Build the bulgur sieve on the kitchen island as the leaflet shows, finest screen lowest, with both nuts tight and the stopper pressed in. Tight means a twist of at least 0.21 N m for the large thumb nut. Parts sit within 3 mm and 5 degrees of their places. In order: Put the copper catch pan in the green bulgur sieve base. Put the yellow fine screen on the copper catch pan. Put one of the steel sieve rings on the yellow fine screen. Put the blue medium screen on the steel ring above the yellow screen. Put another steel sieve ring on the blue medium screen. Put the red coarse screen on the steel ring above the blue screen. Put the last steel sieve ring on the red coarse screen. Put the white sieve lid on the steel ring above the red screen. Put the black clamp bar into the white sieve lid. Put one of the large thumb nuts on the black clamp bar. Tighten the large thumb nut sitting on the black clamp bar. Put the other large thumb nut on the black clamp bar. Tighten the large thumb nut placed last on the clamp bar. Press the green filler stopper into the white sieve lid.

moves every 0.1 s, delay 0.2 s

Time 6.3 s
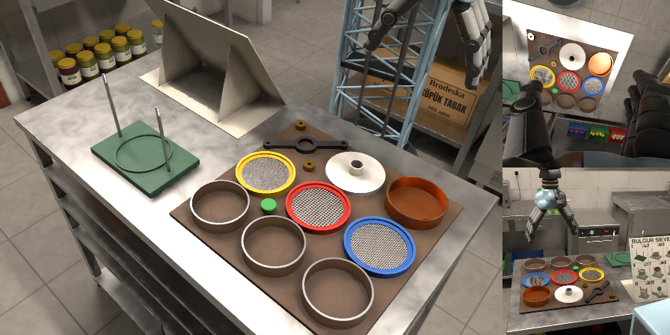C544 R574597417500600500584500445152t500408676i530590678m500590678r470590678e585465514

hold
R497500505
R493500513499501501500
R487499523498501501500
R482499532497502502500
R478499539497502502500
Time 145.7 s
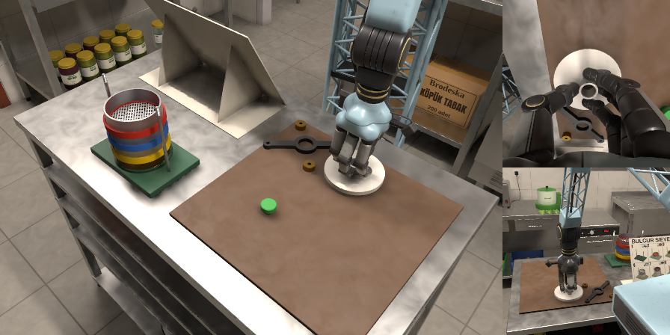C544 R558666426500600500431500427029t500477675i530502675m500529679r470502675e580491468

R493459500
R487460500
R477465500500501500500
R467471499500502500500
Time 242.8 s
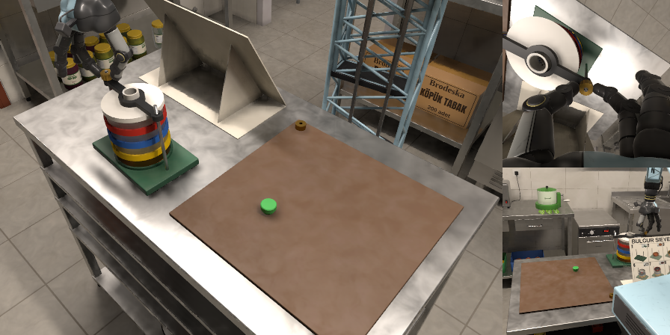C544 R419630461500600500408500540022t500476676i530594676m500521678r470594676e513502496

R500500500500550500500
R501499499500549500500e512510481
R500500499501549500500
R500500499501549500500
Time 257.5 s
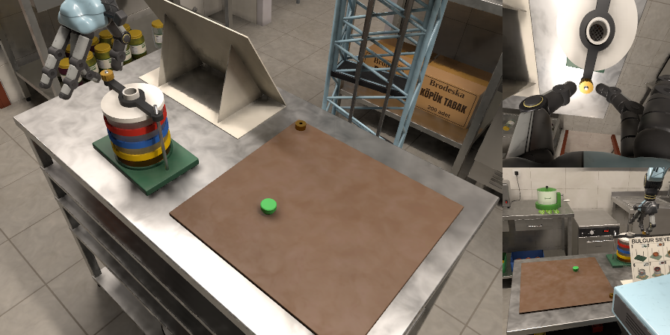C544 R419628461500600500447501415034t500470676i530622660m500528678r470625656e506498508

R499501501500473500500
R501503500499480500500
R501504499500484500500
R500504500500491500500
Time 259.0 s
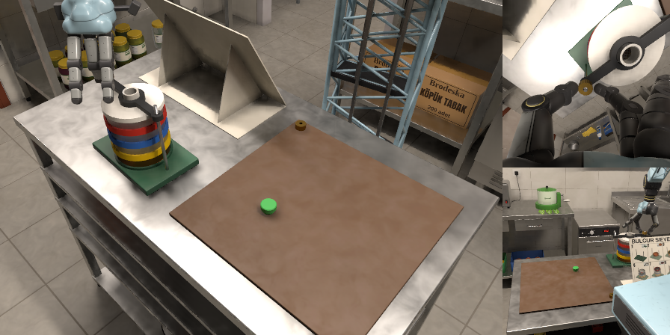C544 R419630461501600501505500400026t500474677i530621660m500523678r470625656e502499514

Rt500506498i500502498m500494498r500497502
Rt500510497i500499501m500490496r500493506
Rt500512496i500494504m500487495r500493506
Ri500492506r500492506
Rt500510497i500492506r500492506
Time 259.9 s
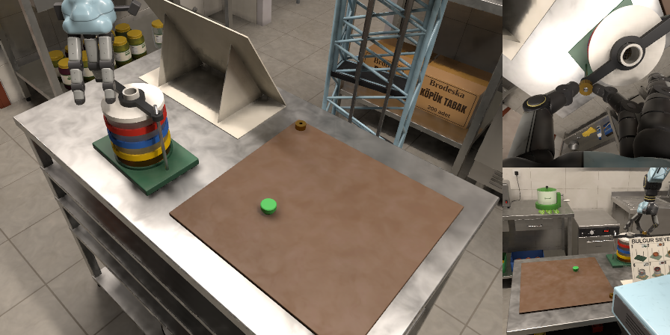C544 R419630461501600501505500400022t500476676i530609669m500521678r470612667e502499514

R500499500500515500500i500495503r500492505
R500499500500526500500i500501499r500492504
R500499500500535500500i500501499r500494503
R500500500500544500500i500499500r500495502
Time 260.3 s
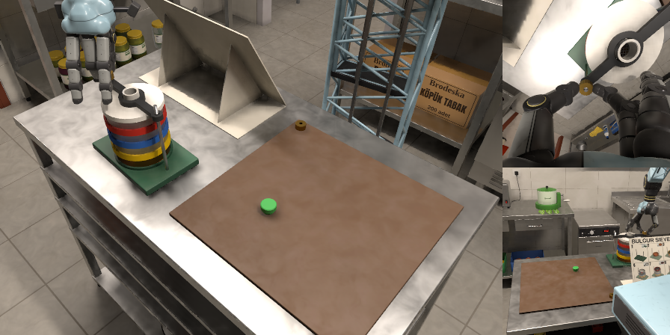C544 R419630461501600500492500400022t500476676i530601674m500521678r470602673e502499513

R501500500500549500500
R501500500501551500500i500496502r500497501
R501500500501551500500
R501500499501552500500i500496502
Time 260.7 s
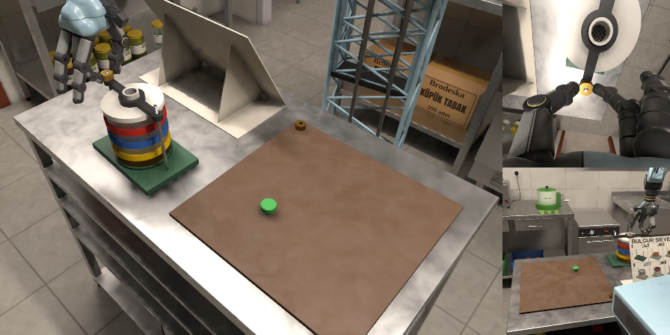C544 R419630461501600500435500424022t500476676i530601674m500521678r470596676e506499507

R501500500500552500500
R501500500500551500500
R501499500501550500500
R501499499501550500500
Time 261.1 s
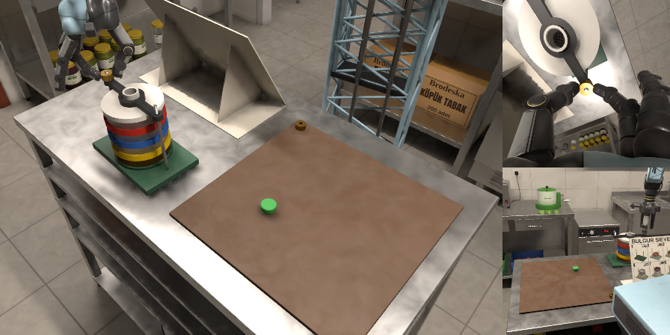C544 R420630461501600500401501485022t500476676i530597676m500521678r470595676e510501500

R501500499501550501500
R501499500500549501500
R501499500500549500500
R500500500500549500500e511510481
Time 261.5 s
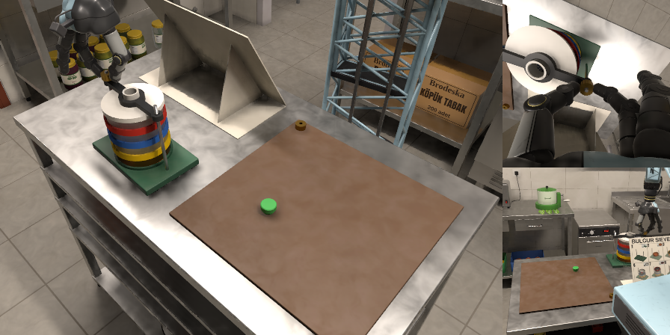C544 R420630461500600500415500552022t500477676i530597676m500522678r470595676e514503493

R500499500501550500500
R500499500501550500500i500498500m500485495
R500500500500549500500
R500499500500549500500
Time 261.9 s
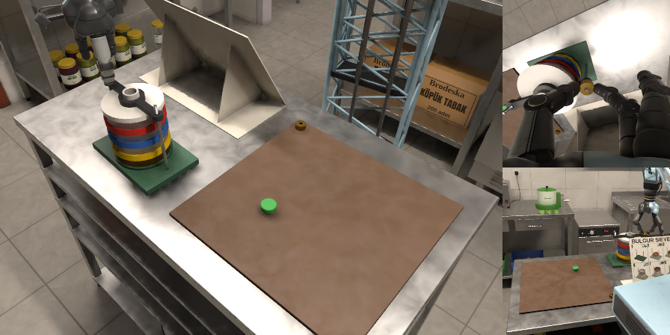C544 R420630461500600500468500595022t500477676i530597676m500522678r470595676e518506486

R501499500500549500500
R500500500501548500500
R501499500501546500500
R501499500501540500500
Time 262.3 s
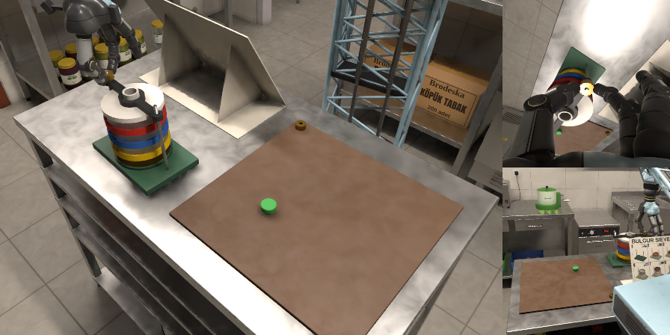C544 R419630461501600500535500594022t500477676i530595676m500522678r470595676e521510481

R500499500500533501500
R500499500500525501500
R501499500500517500500
R500499500500509500500
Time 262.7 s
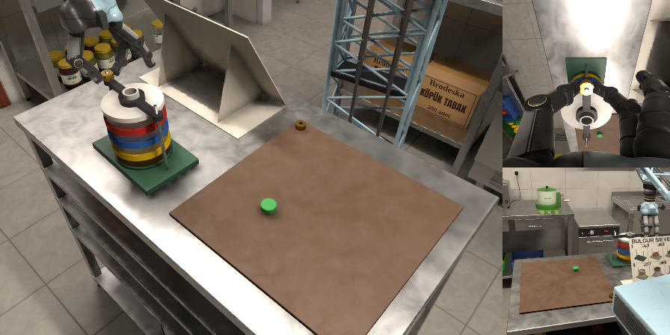C544 R419630461500600500578500563022t500477676i530595676m500522678r470595676e524514477

hold
hold
Rt500508497m500486495
Rt500504499m500493498
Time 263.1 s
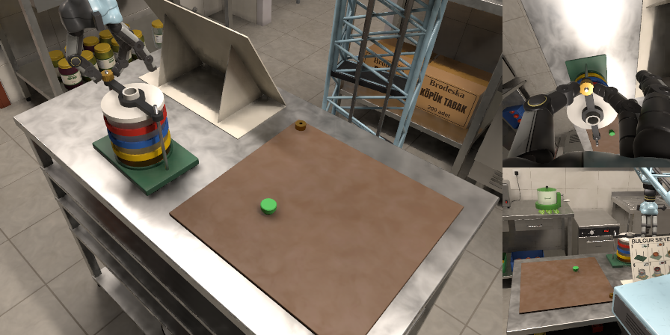C544 R419630461500600500585500553022t500477676i530595676m500522678r470595676e525515476

Rt500499500m500499500
Rm500501500
Rt500499500
Rt500499500m500501500
Rt500498500
Rt500494499i500504498m500505499r500504498
Rt500495499i500516491r500515492
Ri500520489m500503500r500517491
Rt500499500i500517490r500516490
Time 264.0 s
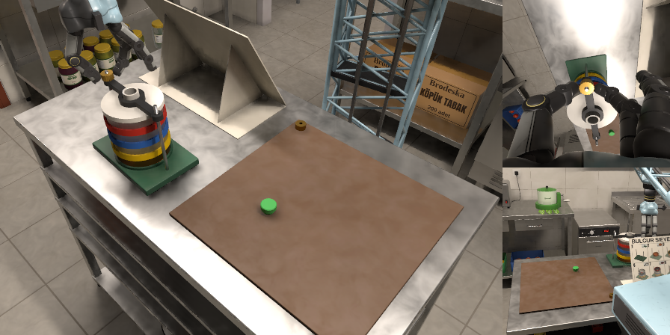C544 R419630461500600500584500554028t500473676i530595675m500525678r470595676e525515476

R501499500500496500500i500512492r500514490
R501496500500489500500i500510492m500499500r500512491
R500496500500481500500i500508493e499496503
R500497500500475500500r500506496
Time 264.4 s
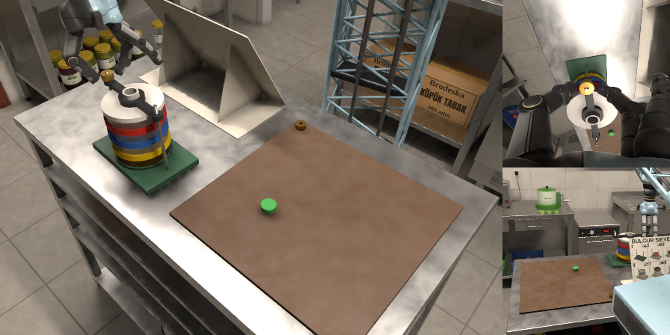C544 R419630461500600500583500555035t500470676i530616664m500528678r470614665e525515476

R500500500500467499500
R500499500500459500500
R500499500500453500500
R500499500499451500500i500501500r500502498
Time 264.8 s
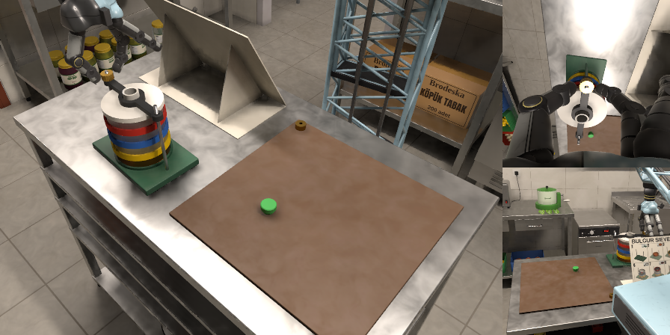C544 R420629461500600501561499580034t500470676i530624657m500528678r470625657e524512478

R500500500499451499500
R500500500500451500500
R500500500500452500500e493492512
R501499499500452500500
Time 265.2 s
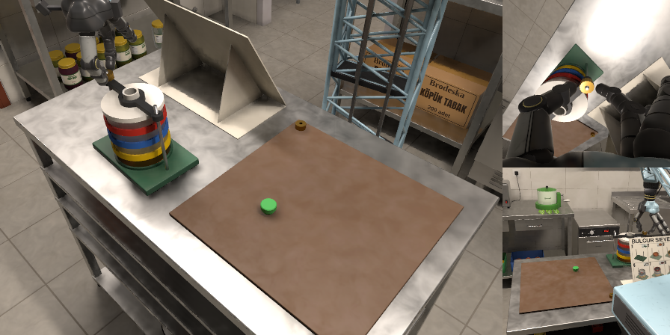C544 R420629461500600500498500600034t500470676i530625656m500528678r470623659e520508484

R500499500499452500500
R500500500499451500500
R500499501500451499500
R500499501500450500500
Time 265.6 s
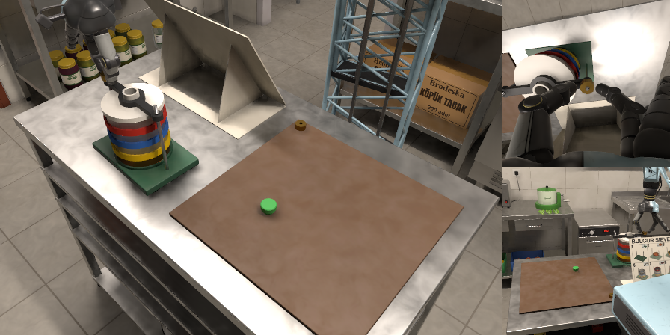C544 R420629461500600500436500577034t500470676i530625657m500528678r470623659e517504489

R500500500500450500500
R500500500499449500500
R500499500500449499500
R500499500500449499500
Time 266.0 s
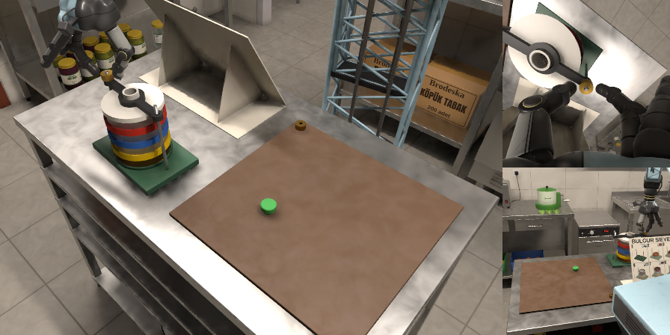C544 R420629461500600500402500517034t500470676i530625657m500528678r470623659e513501496

R500500500500449500500
R500500501499449500500e491497515
R501500501499449500500
R501500500500449499500
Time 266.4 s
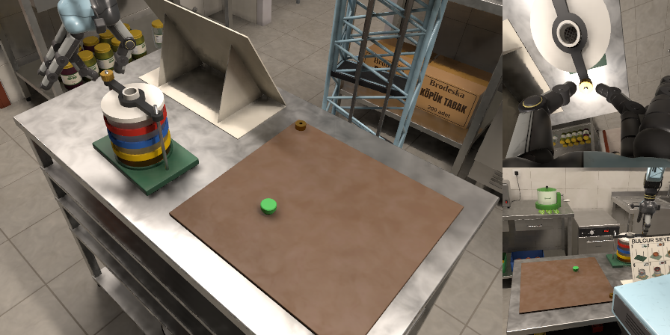C544 R420628461501600500414501448034t500470676i530625657m500528678r470623659e509499503

R500500500500452500500
R499500501500462500500
R500500500500472500500
R500502500500479500500
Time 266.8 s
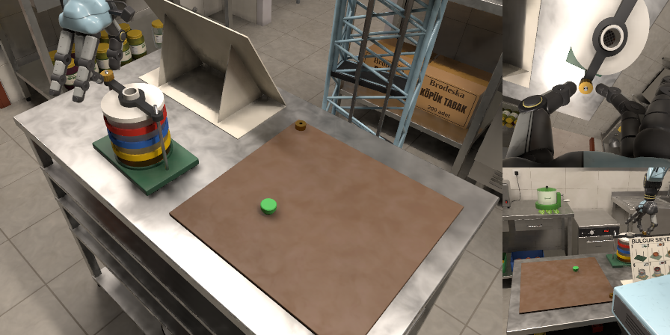C544 R420629461501600501468501405034t500470676i530625657m500528678r470623659e505498509

R500504500500483500500
R500504501
R500501500500497500500
hold
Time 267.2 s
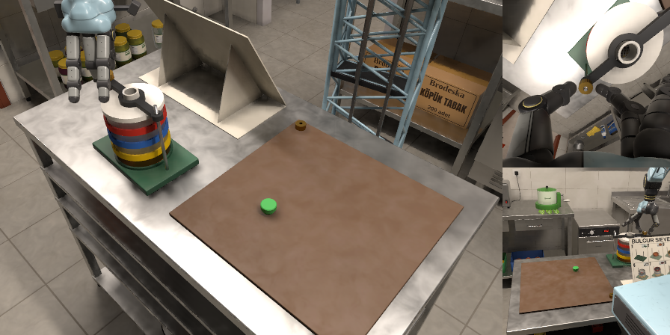C544 R419629461500600501502501400034t500470676i530625657m500528678r470623659e502499513

hold
Rm500499500r500502498
Rt500504500m500496500
Rt500505500m500494500
hold
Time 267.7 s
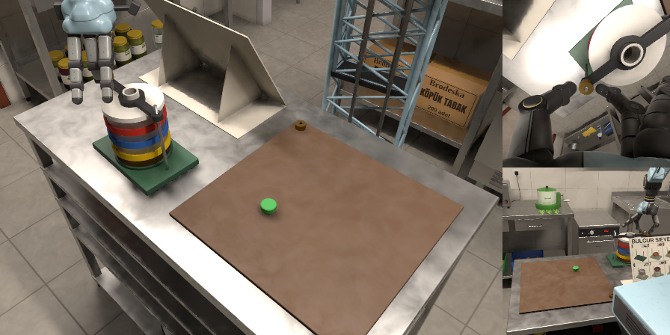C544 R419630461500600501505501400034t500470676i530625657m500528678r470623659e502499513

Rt500505500m500494500
Rt500501500m500498499
Rt500504498i500498502m500493497r500501499
Rt500507497i500494505m500488495r500497503
Rt500508497i500492507m500486495r500493506
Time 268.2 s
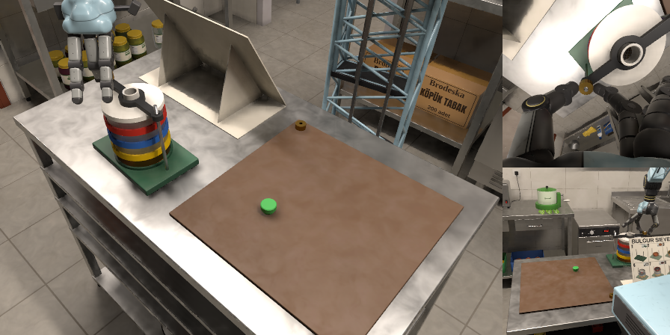C544 R419630461500600501504501400025t500474676i530625657m500523679r470622659e502499513

Ri500492506r500491507
Ri500492506r500491506
Ri500492506r500493505
Ri500492505r500494504
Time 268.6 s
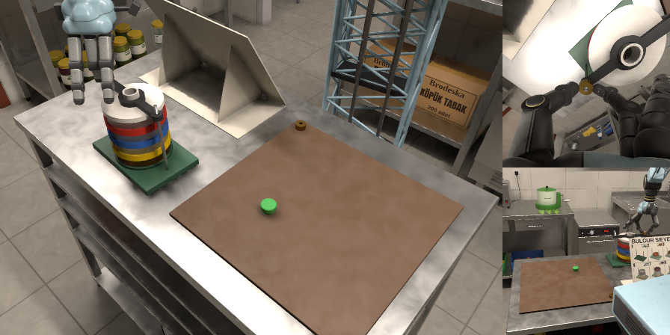C544 R419630461500600501504501400023t500475675i530616664m500522678r470614666e502499513

Ri500492505r500492505
R501499500500502500500i500493504r500495503
R501499500500509500500i500492504r500496502
R501499500500518500500i500493504r500497502
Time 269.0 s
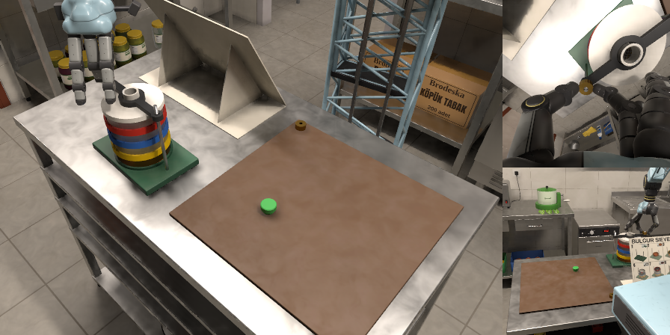C544 R419630461500600501504501400023t500475675i530606671m500522678r470605672e502499513

R501499500500530500500i500494503r500497502
R501500500500539500500i500495502r500497501
R501500500500546500500r500499500
R501499500500550500500t500508498i500497501
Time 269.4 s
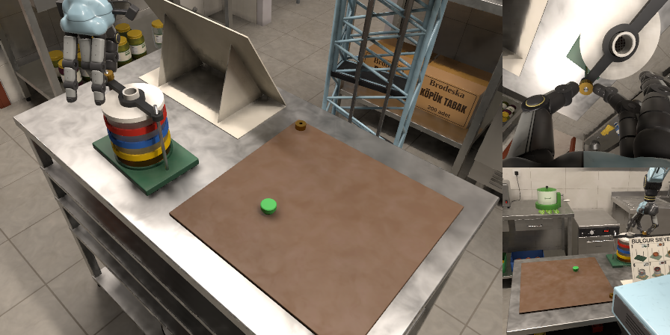C544 R419630461501600500474501403023t500475675i530599675m500521678r470602674e504499511

R501499500500552500500r500497501
R501500500500553500500
R501500500501553500500
R501500500501552500500r500496501
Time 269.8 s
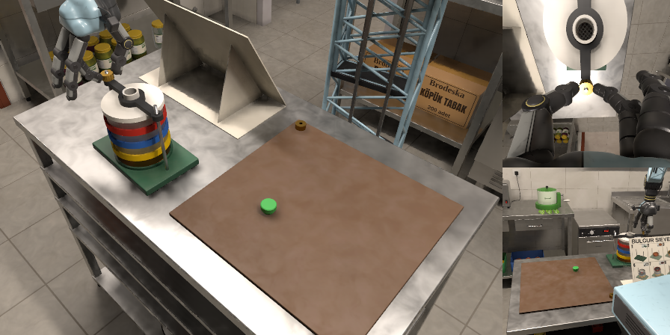C544 R419630461501600500419501442023t500475675i530595676m500522678r470599675e507499504

R501500500500551500500
R501500500500550500500
R501500500500550500500
R500500499501550500500
